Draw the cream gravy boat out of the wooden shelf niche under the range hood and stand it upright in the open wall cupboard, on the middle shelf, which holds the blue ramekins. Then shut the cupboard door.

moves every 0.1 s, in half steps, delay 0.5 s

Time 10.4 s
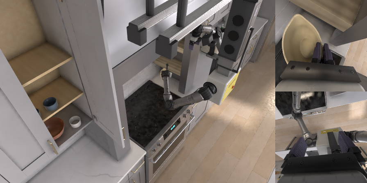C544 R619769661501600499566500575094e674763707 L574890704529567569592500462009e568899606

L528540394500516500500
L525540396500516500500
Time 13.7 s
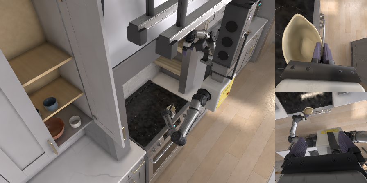C544 R597769637501600499566500575094e650763681 L574926594554567551569499427009e565880490

B500572501
B500574500
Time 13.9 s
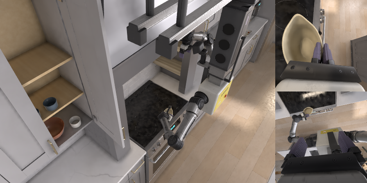C544 R591769631501600499566500575094e646763676 L568926587554567551569499427009e561880486

B500575500
B500576501
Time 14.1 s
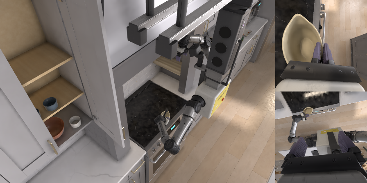C544 R580769618501600499566500575094e632763661 L557926575554567551569499428009e548880470

B501577501
B501578501
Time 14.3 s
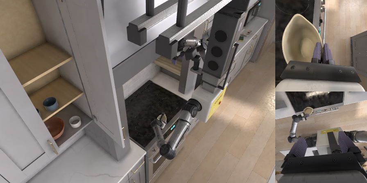C544 R573769610501600499566500575094e627763656 L549926566554567551569500428009e543880465

B501578501
B501577501
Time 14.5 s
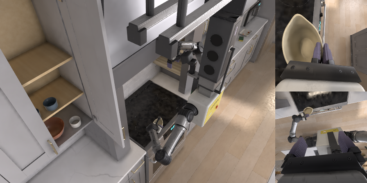C544 R560769595501600499566500575094e612763638 L536926551554567551569499428009e528880447

B500576501
B500575501
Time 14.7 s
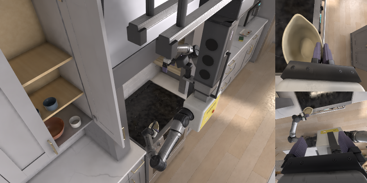C544 R549769583501600499566500575094e601763626 L526926539554567551569499428009e517880435

B501574501
B501572501
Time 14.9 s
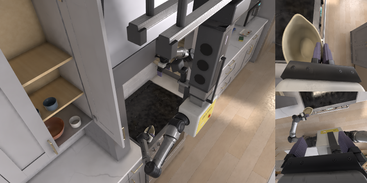C544 R541769574501600499566500575094e596763620 L517926530554567551569500428009e512880429

B501569501
B501566501
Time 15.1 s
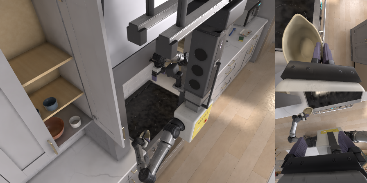C544 R530769562501600499566500575094e585763608 L507926518554567551569499428009e501880417

B501563500
B501560500
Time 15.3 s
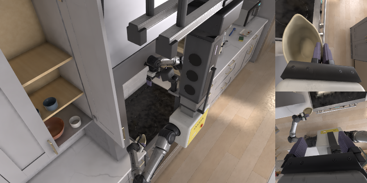C544 R517769547501600499566500576094e569763590 L494926503554567552569499428009e486880399

B501556501
B501552501
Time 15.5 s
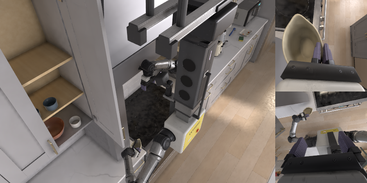C544 R507769536501600499565500576094e559763579 L484926492554567552570500428009e476880388

B500548500
B500543500
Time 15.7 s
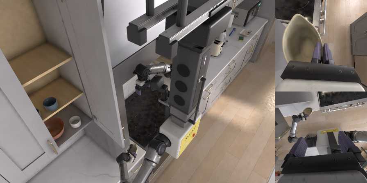C544 R498769525501600499565500576094e550763569 L475926482554567552570500428009e467880378

B501538501
B501534501
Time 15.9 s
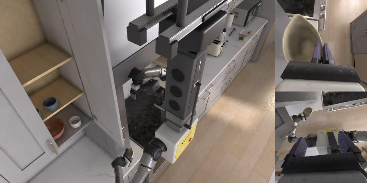C544 R490769516501600499565500576094e542763560 L466926472554567552570500428009e459880369

B500529500
B500524500
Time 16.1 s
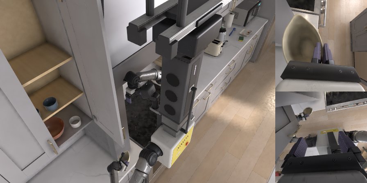C544 R482769508501600499565500576094e535763553 L459926464554567552570499428009e453880361

B501518500
B501511500
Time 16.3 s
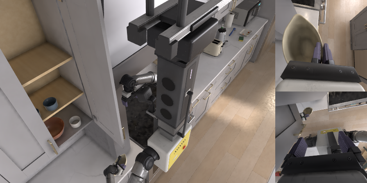C544 R478769503501600499565500576094e532763549 L455926459554567552570499428009e450880358

hold
hold
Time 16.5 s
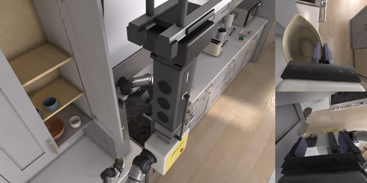C544 R472769496501600499565500576094e525763542 L449926452554567552570500428009e443880350

hold
hold
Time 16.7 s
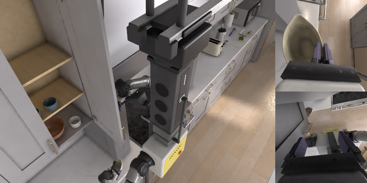C544 R470769493501600499565500576094e524763540 L446926449554567552570499428009e442880348

hold
hold
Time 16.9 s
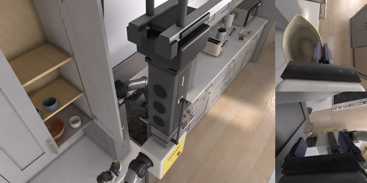C544 R467769492501600499565500576094e522763538 L444925448554567552570500428009e440880346

R500498500 L500496500
R500488500e500488500 L500488500e500488500
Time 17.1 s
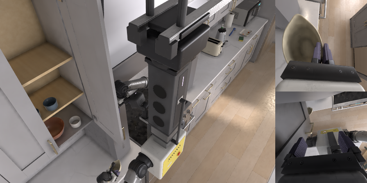C544 R468769492501600499565500576094e522763538 L445926448554567552570499428009e440880346

R500476500e500474500 L499474498e500474500
R500462500e500462500 L497460500e500460500
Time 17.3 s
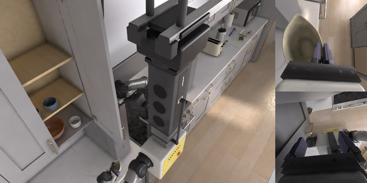C544 R468769492501600499565500576094e522763538 L445926448554567552570499428009e440880346

R500452500e499458496 L497450500e497452500
R500448500e498456494 L498446501e496450498
R500452500e499456496 L500448500e497452500
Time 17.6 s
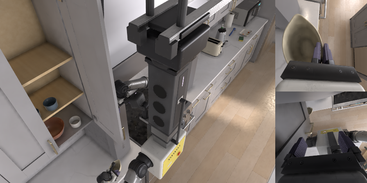C544 R468769492501600499565500576094e522763538 L445925448554567552570499428009e440879346

R500456500e500456497 L500452500e500456500
R500460500e500458500 L500458500e502460499
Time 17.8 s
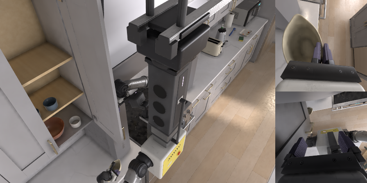C544 R468767492501600499565500576094e522761538 L445923448554567552570499428009e440877346

R500460500e498460501 L500460500e500460500
R500458500e498460501 L500458500e500458500
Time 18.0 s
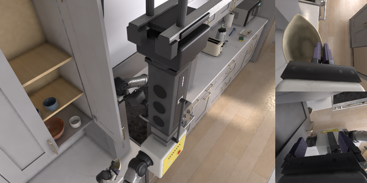C544 R468760492501600499565500576094e522754537 L444917448554567552570500428009e439870346

R498458501e498458501 L498456501e500456500
R498458501e500456500 L498454501e500458500
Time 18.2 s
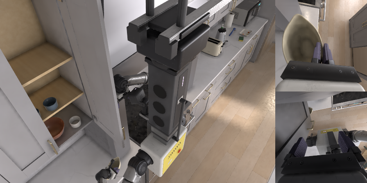C544 R468755492501600499565500576094e522750537 L445911448554567552570500428009e439865346

R500458500e500456500 L500454500e500456500
R502458499e500456500 L499456498e502456499
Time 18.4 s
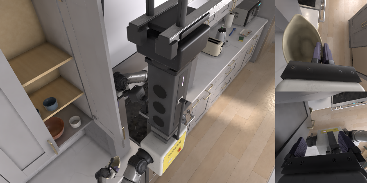C544 R468751492501600499565500576094e522746537 L445907448554567552570500428009e439861346

R500460500e498458501 L499458498e500458500
R500462500e500460503 L500460500e501460502
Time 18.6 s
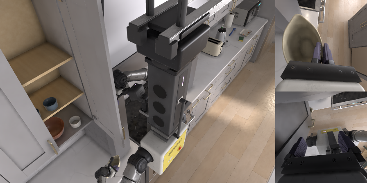C544 R468746492501600499565500576094e522741537 L445903448554567552570499428009e439856346

R500468500e501460507 L500468500e504466502
R500482500e501472507 L498482501e504480502
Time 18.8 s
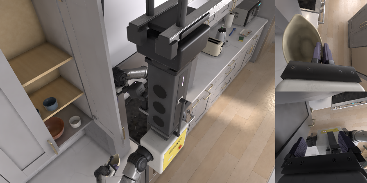C544 R468742492501600499565500576094e522736537 L445898448554567552570500428009e439852346

hold
hold
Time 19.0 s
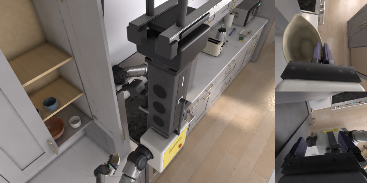C544 R468739492501600499565500576094e522734537 L445895448554567552570500428009e439850346

hold
hold
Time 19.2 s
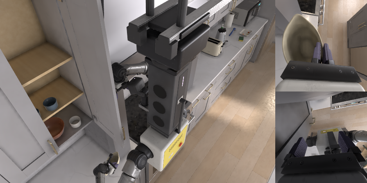C544 R468734492501600499565500576094e522728538 L445890448554567552570499428009e439844346

hold
L484472505501496502500
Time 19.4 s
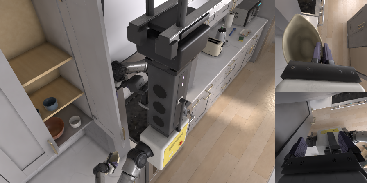C544 R468733492501600499565500576094e522727538 L445889448554567552570499428009e440843346

L466446512501490502500
L449420520501486502500
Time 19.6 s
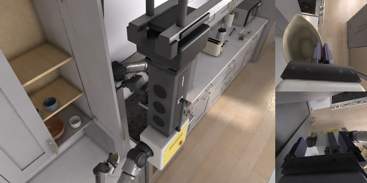C544 R468733492501600499565500576094e522727538 L445889448554567552570499428009e440843346

L447408527502484499500
L444398529503484500500
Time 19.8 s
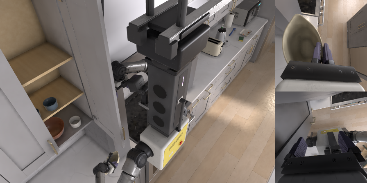C544 R468733492501600499565500576094e522727538 L445889448554567552570499428009e440843346

L441398529501484502500
L440400530501482502500
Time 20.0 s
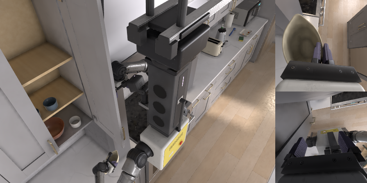C544 R468733492501600499565500576094e522727538 L443886448552567553571500430009e439842346

L438400531503480500500
L441400529503480500500
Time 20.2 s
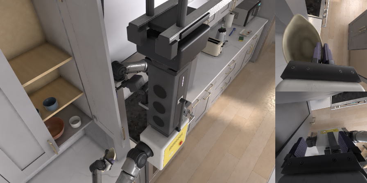C544 R468733492501600499565500576094e522727538 L436875451549567556576499435009e434837347

L442400523501480502500
L442398517501476502500
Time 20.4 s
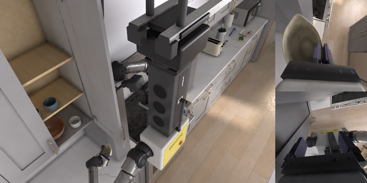C544 R468733492501600499565500576094e522727538 L430864454545567559580500439009e430832348

L443394515503474500500
L445396511503472500500
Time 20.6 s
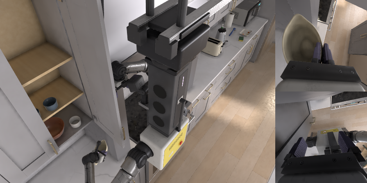C544 R468733492501600499565500576094e522727538 L425856457542567561583500444009e428830349

L445396505501470502500
L448398498501466502500
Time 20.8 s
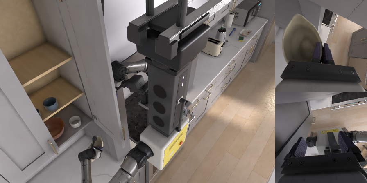C544 R468733492501600499565500576094e522727538 L419846459537567564587500450009e424826351

L449398497501466502500
L451396496501464502500
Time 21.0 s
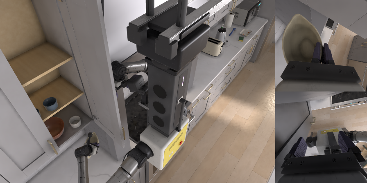C544 R468733492501600499565500576094e522727538 L412833461530567568592500460009e420820354

L454394493501462502500
L456398486501460502500
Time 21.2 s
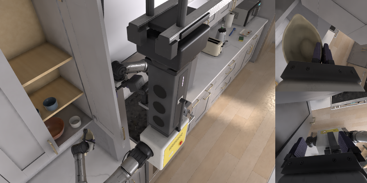C544 R468733492501600499565500576094e522727538 L406822462522567571596500470009e418817355

L458402482501460502500
L460406478501462502500
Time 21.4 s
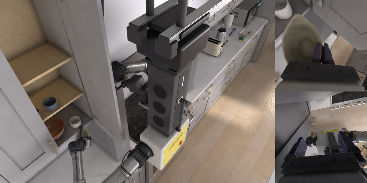C544 R468733492501600499565500576094e522727538 L401812461513567573599500483009e416815357

L463408476501462502500
L466412473501462502500
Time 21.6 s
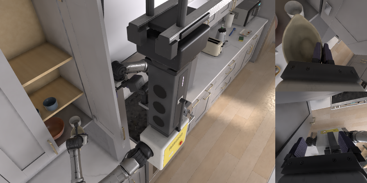C544 R468733492501600499565500576094e522727538 L396801460503567574600500497009e413814361

L468416472501462502500
L468420472501462502500
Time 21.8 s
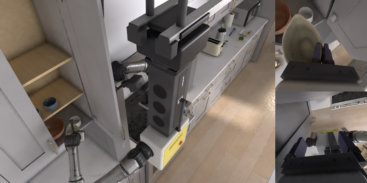C544 R468733492501600499565500576094e522727538 L393793459494567574600500508009e412813363

L470426472501464502500
L477438477500470503500e491458525
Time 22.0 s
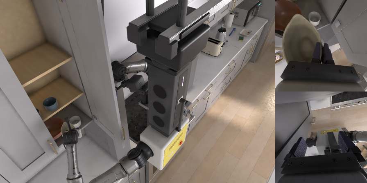C544 R468733492501600499565500576094e522727538 L389784457484567573598500522009e409811367

L484452482500478503500e497460510
L490472490500488503500e501474502
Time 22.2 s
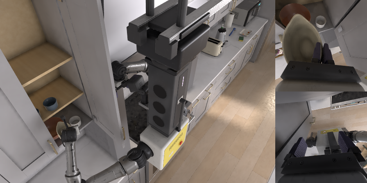C544 R468733492501600499565500576094e522727538 L385773453472567569592499539009e405806373

hold
hold
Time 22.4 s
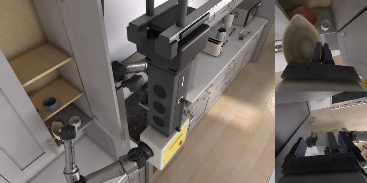C544 R468733492501600499565500576094e522727538 L383766451465566566588499548009e404804375

hold
L513488526498504501500e496482514
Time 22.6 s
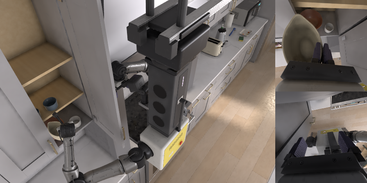C544 R468733492501600499565500576094e522727538 L380761448458566562582499557009e403800378

L525474551498508501500e489468534
L536464578498514501500e485454552
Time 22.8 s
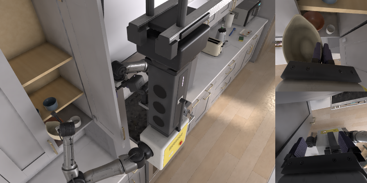C544 R468733492501600499565500576094e522727538 L380759448456566560580500560009e403797378

L542460589498516501500e483452569
L546456596498516501500e487446571
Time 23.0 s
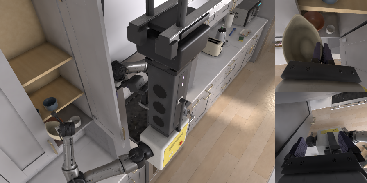C544 R468732492501600499565500576094e522727538 L380758448456566560580500559009e403797378

L544456598500516503500e491446576
L537460601501514502500e495454583
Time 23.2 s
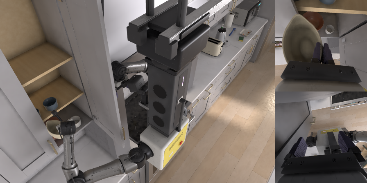C544 R468733492501600499565500576094e522727538 L381757451457566561581500558009e402796379

L528466606501514502500e496464592
L507474609500512500500e500470594
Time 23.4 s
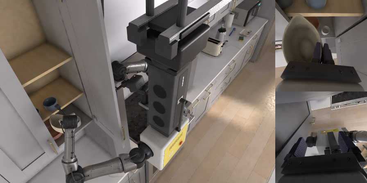C544 R468733492501600499565500576094e522727538 L386752462461567563585500553009e400789388

L483478610500508503500e502474590
L458488605e506480582
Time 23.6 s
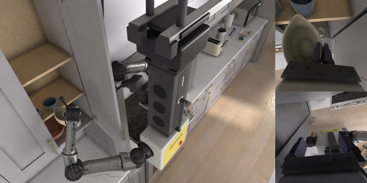C544 R468733492501600499565500576094e522726538 L391748472464567565588501548009e399783396

L443494596501500502500e508484575
L434500593e511488573
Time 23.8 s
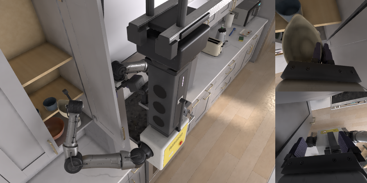C544 R468733492501600499565500576094e522727538 L394745483468567567590500543009e398779406

L431502593e517484576
L431502590e522480577
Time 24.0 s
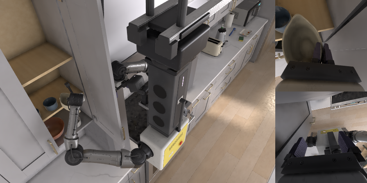C544 R468732492501600499565500576094e522727538 L392742495470567568592500540009e399776416

L438502582e528482580
L451502564e524488565
